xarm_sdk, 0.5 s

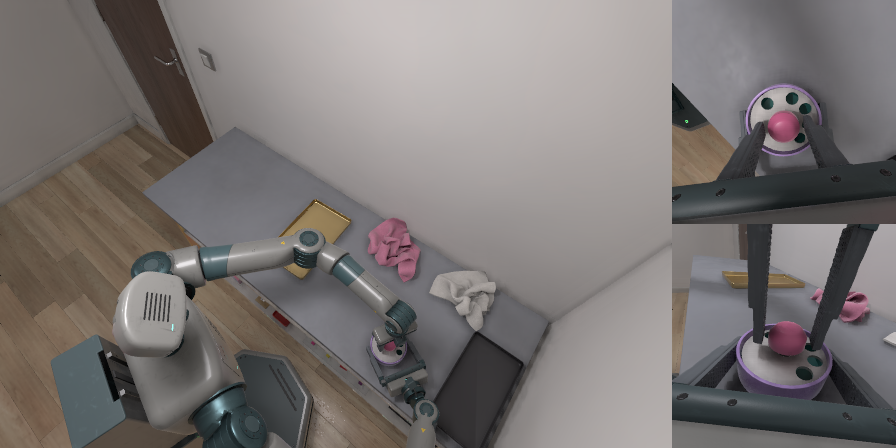R 565 -221 27, 25 92 -31, 96 -26 0, 123. L 563 -232 67, 0 0 -100, 97 -22 0, 60. Base. Camera 234 -412 1283, 32 46 -83, 81 -58 -1
right.set_servo_cartesian([565.0, -221.1, 26.9, 179.7, -71.8, 75.1])
right.set_gripper_position(815)
left.set_servo_cartesian([562.6, -231.7, 67.5, -179.9, -0.1, 77.1])
left.set_gripper_position(399)
base.move(0.0, 0.0, 0.0)

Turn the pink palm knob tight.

right.set_servo_cartesian([564.9, -221.3, 28.0, 179.7, -71.9, 75.1])
right.set_gripper_position(744)
left.set_servo_cartesian([561.8, -232.0, 67.4, -179.8, -0.2, 77.2])
left.set_gripper_position(359)
